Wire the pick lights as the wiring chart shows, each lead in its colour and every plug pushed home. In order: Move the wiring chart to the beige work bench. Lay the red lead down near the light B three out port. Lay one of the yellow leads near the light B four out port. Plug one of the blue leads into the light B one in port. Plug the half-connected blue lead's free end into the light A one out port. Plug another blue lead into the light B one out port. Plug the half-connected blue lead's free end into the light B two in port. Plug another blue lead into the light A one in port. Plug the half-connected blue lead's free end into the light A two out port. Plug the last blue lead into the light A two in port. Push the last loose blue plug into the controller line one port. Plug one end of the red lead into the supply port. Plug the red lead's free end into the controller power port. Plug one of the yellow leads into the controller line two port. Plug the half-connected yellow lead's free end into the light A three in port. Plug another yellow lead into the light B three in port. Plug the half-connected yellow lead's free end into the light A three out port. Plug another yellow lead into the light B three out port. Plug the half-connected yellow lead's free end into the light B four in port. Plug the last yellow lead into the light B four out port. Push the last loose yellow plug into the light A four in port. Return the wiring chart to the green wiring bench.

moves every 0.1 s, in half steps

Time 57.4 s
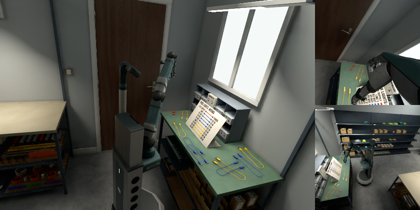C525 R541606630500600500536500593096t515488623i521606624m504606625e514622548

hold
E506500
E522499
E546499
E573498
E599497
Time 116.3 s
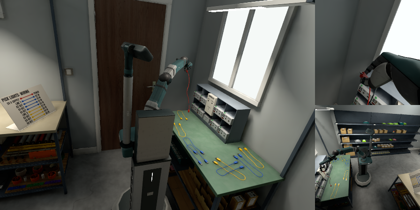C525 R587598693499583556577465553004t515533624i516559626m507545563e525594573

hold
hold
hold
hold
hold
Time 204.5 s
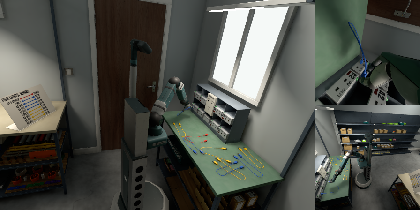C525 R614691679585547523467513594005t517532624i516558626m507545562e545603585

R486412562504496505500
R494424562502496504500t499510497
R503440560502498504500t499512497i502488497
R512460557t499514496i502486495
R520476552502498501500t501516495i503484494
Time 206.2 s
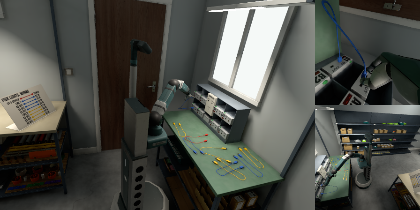C525 R619674702583549526465510593005t516532624i516558626m507545562e545609591

hold
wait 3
R498500496499500502500
R487506480489500507500
R474512458475500513500
R462516436464500520500t502511497i502488496
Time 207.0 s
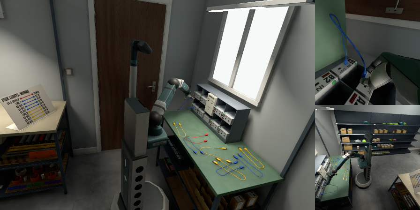C525 R616675697581555522464517592005t516532624i516558626m507545562e544606589

R452522421455500527500t502513496i502486495
R451524416452500529500t502515495i502484494
R451526416449500530500t502517494i502482493
R451528416449500530500t502520493i503480492
R450528417451502531500t502521493i504478491
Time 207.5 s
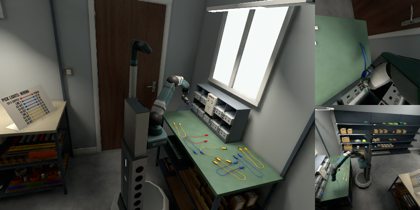C525 R602683674564577493455544578004t516533624i516558626m507545562e541600585

R452528418449502530500
R454530422451500531500
R462526436459502524500
R473518453471502517500
R483510471481500512500
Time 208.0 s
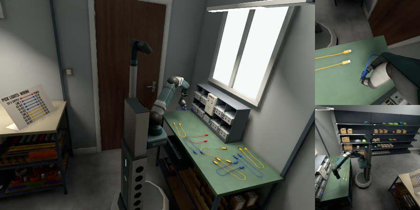C525 R590690653545580461444559557004t516533624i517558626m507545562e542603587

R491506485489500507500t503518494i502481492
Rt502516495i501483494
Rt502510497i501490496
hold
Ri502489496
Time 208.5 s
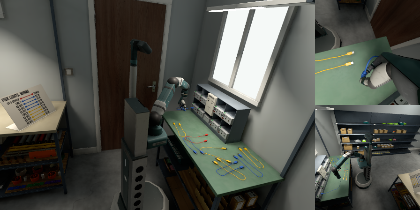C525 R589691652543580458442560555004t516532624i516558626m507545562e543604588

Rt501510497
hold
hold
R501500498
hold
R501498498
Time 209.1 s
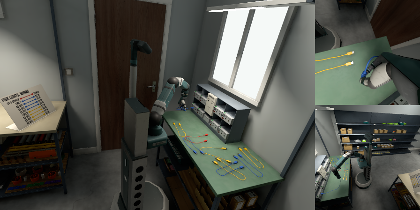C525 R589691652543580458442560555004t517532624i516558626m507545562e543604588

B500500502
R501500498 B500500503
R504500498500502500500 B500500504
R504500498 B500500504
R505500496 B500500505
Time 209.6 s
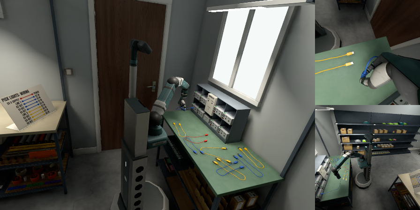C525 R588691653544580458442560555004t517532624i516558626m507545562e543604588

R506500494 B500500506
R509500494500502500500 B500500507
R510500492 B500500507
R513500492500502500500 B500500507
R513498492500504500500 B500500508
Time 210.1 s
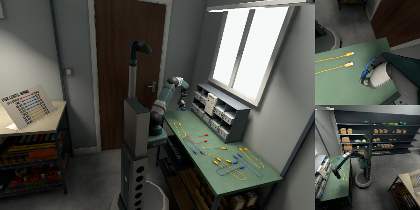C525 R588691653544580459442560555004t517532624i516558626m507545562e542604588

R514500490500504500500 B500500509
R514500490 B500500510
R515500489500502500500t500510497 B500500510
R516500487500504500500 B500500511
R518500488500506500500 B500500511
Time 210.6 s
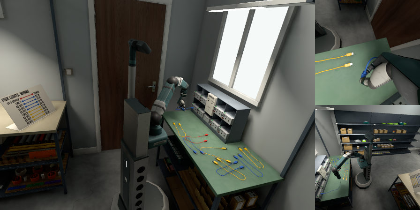C525 R587691653544580459441560554004t517532624i516558626m507545562e542604589

R518498488 B500500512
R521500485500504500500 B500500513
R522500484500504500500 B500500513
R522500484500506500500 B500500514
R522498484500506500500 B500500515
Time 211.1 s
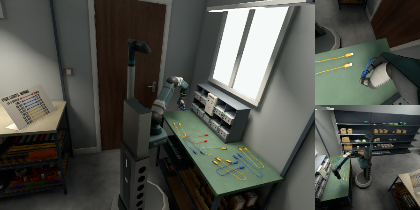C525 R586691654544580459441560554004t516532624i516558626m507545562e541603589

R524498483500506500500 B500500515
R525500482500506500500 B500500515
R527500481500506500500 B500500516
R527500481500506500500 B500500517
R528500480500506500500 B500500517
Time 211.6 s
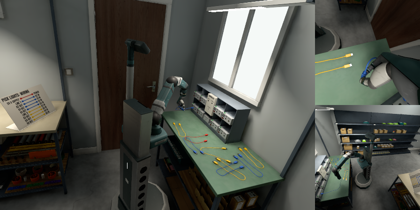C525 R586691654544580459441560554004t516532624i516558626m507545562e540603590

R530500479500506500500 B500500518
R530500479500506500500 B500500518
R531498479500506500500 B500500519
R534498477500508500500 B500500519
R534500478500508500500 B500500520
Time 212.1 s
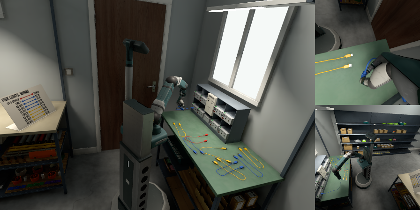C525 R585691655545580460441560554004t516532624i516558626m507545562e540603590

R533500477500508500500t499510497 B500500520
R533500477500508500500 B500500520
R537500475500508500500 B500500520
R537500476500508500500 B500500521
R536500475500508500500 B500500522
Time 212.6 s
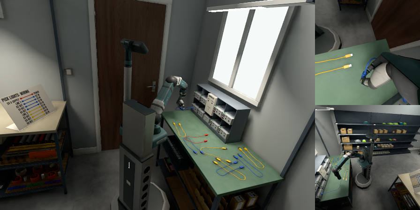C525 R585691655545580460441560554004t515532624i516558626m507545562e539603591

R537498475500508500500 B500500523
R537498473500508500500 B500500522
R539500472500508500500 B500500522
R541500472500508500500 B500500523
R540500474500510500500 B500500524
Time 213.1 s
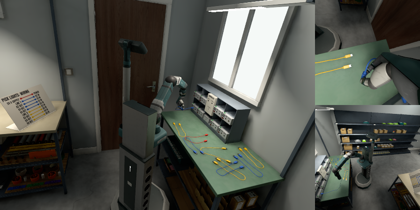C525 R585691655545580460440560553004t515532624i516558626m507545562e538602591

R540500473500510500500 B500500524
R541500471500508500500 B500500524
R543498470500508500500 B500500524
R543498471500510500500 B500500524
R544500472500510500500 B500500524
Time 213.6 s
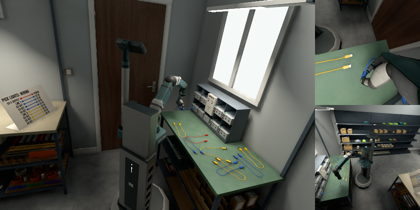C525 R584691655545580460440560553004t515532624i516558626m507545562e537602592

R543500471500510500500 B500500524
R543500470500510500500t502510498 B500500525
R543500469500510500500 B500500525
R543500470500510500500 B500500525
R544498471500510500500 B500500525
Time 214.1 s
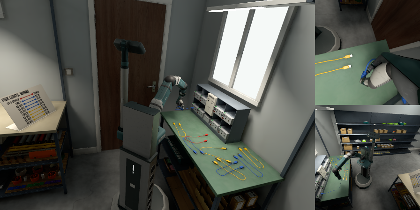C525 R584691656545580460440560553005t516532625i516558626m507545562e537602592

R545498469500510500500 B500500526
R544500471500510500500 B500500525
R544500470500510500500 B500500525
R546500468500510500500 B500500525
R546500469500510500500 B500500526
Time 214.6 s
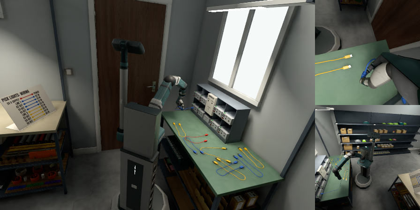C525 R584691656545580460440560553005t516532625i516558626m507545562e536602593

R545500470500510500500 B500500526
R545500469500510500500 B500500525
R545500468500510500500 B500500525
R546500469500510500500 B500500525
R544500471500510500500 B500500525
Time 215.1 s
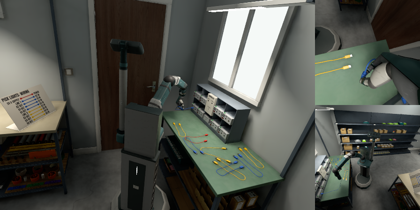C525 R584691656545580460440560553005t516532625i516558626m507545562e535603593

R544500470500508500500 B500500525
R545498468500508500500 B500500525
R545498469500510500500 B500500525
R544500471500510500500 B500500525
R544500471500510500500 B500500525
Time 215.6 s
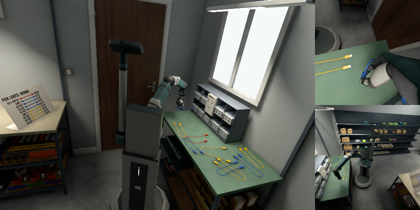C525 R584691656545580460440560553005t516532625i516558626m507545562e534603593

R545500470500510500500 B500500524
R543500469500510500500 B500500524
R544500470500510500500 B500500524
R544500471500510500500 B500500523
R543500472500510500500 B500500523
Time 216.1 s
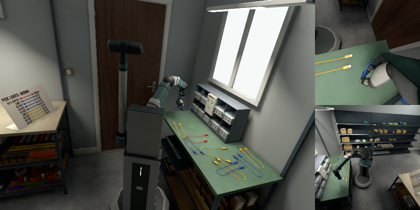C525 R584691655545580460440560553005t516532625i516558626m507545562e534604594

R541500471500510500500 B500500523
R540500471500508500500 B500500523
R540500472500508500500 B500500522
R541498473500510500500 B500500522
R541498473500510500500 B500500521
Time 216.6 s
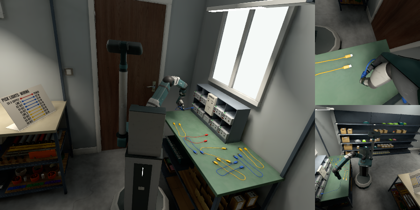C525 R584691655545580460441560553005t516532625i516558626m507545562e533604594

R539500474500508500500 B500500521
R538500475500508500500 B500500521
R536498475500508498500 B500500521
R537498476500508498500 B500500520
R537500474500508500500 B500500519
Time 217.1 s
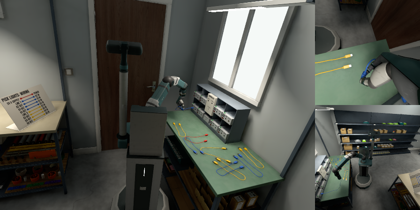C525 R585691655545580460441560554005t516532625i516558626m507545562e533604594

R538500475500508500500 B500500519
R534500477500508500500 B500500518
R532500477500508500500 B500500518
R532500477500508500500t501511496i501490497 B500500518
R532500480500506500500 B500500517
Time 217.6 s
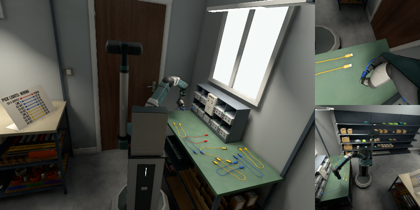C525 R585691655545580460441560554005t516532625i516558626m507545562e533605594

R531500480500506500500 B500500516
R531500478500506500500 B500500516
R530500478500506500500 B500500516
R528500480500506500500 B500500515
R527500482500506500500 B500500514
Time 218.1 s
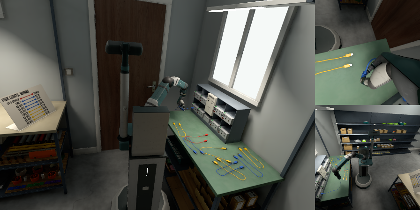C525 R586691654545580460441560554004t516533624i516559626m507545562e533606594

R527500483500506500500 B500500514
R526500482500506500500 B500500513
R524498482500506500500 B500500512
R522498484500506500500 B500500512
R522500484500506500500 B500500511
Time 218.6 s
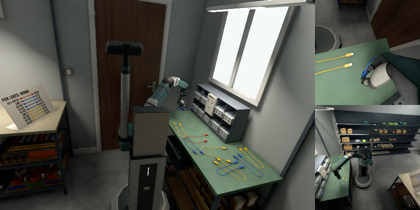C525 R587691654544580459441560554004t516533624i516559626m507545562e533606593

R521500486 B500500510
R519500487500504500500 B500500510
R517500487500504500500 B500500510
R517498487500504500500 B500500509
R517498489500504500500 B500500508
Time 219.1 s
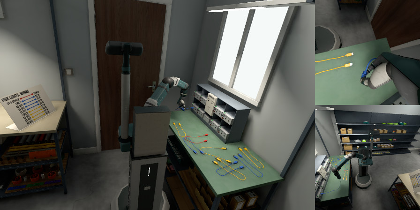C525 R587691653544580459442560554004t516533624i516559626m507545562e533607593

R517500489500504500500t500509497i502488496 B500500507
R514500490500504500500 B500500506
R514500490 B500500506
R512500492500502500500 B500500506
R509500493500502500500 B500500505
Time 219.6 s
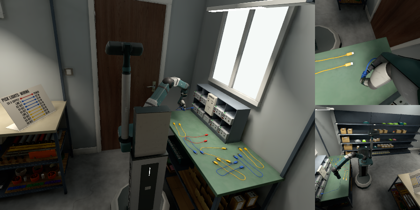C525 R588691653544580459442560555004t516532624i516558626m507545562e533607593

R509500493500502500500 B500500504
R509500493500502500500 B500500503
R507500494500502500500
R506500496 B500500501
R505500498
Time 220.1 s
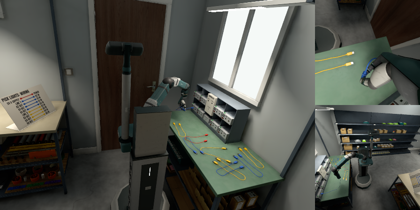C525 R589691652544580458442560555004t516532624i516558626m507545562e533607593

R502500501
R498500504 B499500500
R495500507 B497500500
R496500509 B494500500
R497498514 B492500500
